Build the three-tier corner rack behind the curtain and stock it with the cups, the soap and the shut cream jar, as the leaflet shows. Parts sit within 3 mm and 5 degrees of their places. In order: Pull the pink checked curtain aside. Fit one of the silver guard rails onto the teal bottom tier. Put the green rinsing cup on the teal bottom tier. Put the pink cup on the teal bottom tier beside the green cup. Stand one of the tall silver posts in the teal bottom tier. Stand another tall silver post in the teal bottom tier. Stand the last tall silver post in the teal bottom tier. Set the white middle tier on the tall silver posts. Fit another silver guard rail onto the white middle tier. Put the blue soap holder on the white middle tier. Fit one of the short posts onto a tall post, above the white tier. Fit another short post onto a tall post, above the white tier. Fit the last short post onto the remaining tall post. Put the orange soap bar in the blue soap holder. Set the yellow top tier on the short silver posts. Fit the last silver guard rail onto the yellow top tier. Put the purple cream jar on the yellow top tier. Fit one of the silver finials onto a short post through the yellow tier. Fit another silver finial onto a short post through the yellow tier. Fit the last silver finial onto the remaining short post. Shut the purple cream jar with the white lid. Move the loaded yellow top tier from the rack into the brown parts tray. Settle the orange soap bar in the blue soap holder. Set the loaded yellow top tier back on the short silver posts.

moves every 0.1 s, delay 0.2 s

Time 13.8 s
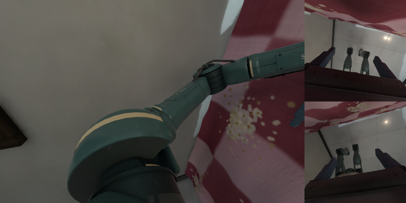C528 R595536203500600500526500404110e585517138 L596543285501600500526500403110e547523330 E574529

R500480500e500480500 L500480500e500480500
R500480500e500479500 L500480500e500480500
R500479500e500479500 L500479500e500480500
R500481500e500480500 L500481500e500480500
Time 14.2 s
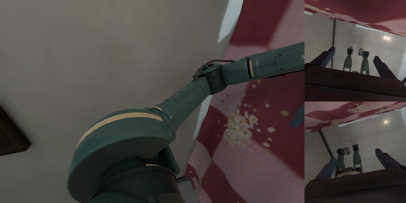C528 R595536203500600500526500403110e585517138 L596542285501600500526500404110e547523330 E574529

R500480500e500480500 L500481500e500480500
R500480500e500480500 L500480500e500480500
R500480500e500480500 L500480500e500480500
R500482500e500481500 L500481500e500481500
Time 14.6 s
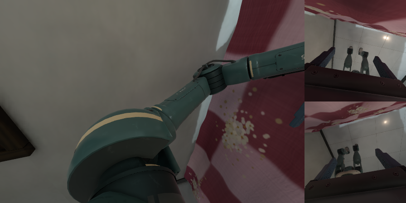C528 R595536203500600500526500403110e585517138 L596543285501600500526500403110e547523330 E574529

R500485500e500483499 L500484500e500483501
R500489500e500486498 L500489500e500486502
L500495500
R500499500
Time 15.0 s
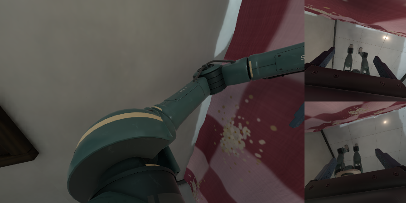C528 R595537203500600500526500403110e585517138 L596543285501600500526500403110e547523330 E574529

hold
hold
hold
R500499500
E491487
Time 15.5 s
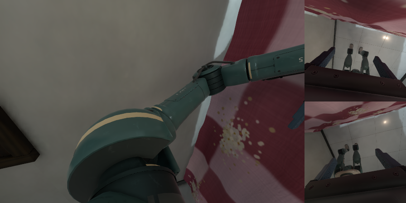C528 R595538203500600500526500403110e585517137 L596544285501600500526500404110e547522331 E574529

E472460
E448425
E427393
E415375
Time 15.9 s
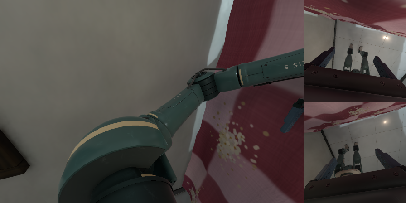C523 R596540208500600500532500405110e590519142 L593546290501600500532500405110e541525333 E571524

E414374
E425391
E446422
hold
